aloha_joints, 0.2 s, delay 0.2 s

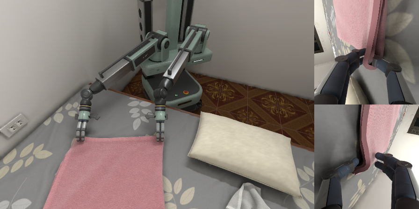R joints 65 79 198 58 -43 -89, 505 -803 37, 80 -34 -49, 54 6 84, 36, tips 0 -27 145, 12 27 146, -12 26 146. L joints -49 83 255 -36 -38 46, 666 -415 36, 74 -31 -60, -55 23 -80, 0, tips 0 11 146, 12 -6 147, -12 -7 147. Torso joints 197. Camera 1068 -612 775, -63 28 -73, 39 92 1
[-0.862, 1.440, 0.255, -0.622, -0.662, 0.804, 0.00, 0.000, 0.011, 0.146, 0.012, -0.006, 0.147, -0.012, -0.007, 0.147, 1.130, 1.386, 0.198, 1.017, -0.754, -1.548, 0.29, 0.000, -0.027, 0.145, 0.012, 0.027, 0.146, -0.012, 0.026, 0.146, 0.197]

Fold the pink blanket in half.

[-0.862, 1.440, 0.255, -0.622, -0.663, 0.802, 0.00, 0.000, -0.020, 0.128, 0.012, 0.018, 0.134, -0.012, 0.018, 0.134, 1.132, 1.393, 0.204, 1.044, -0.714, -1.525, 0.28, 0.000, -0.027, 0.146, 0.012, 0.026, 0.147, -0.012, 0.026, 0.147, 0.197]
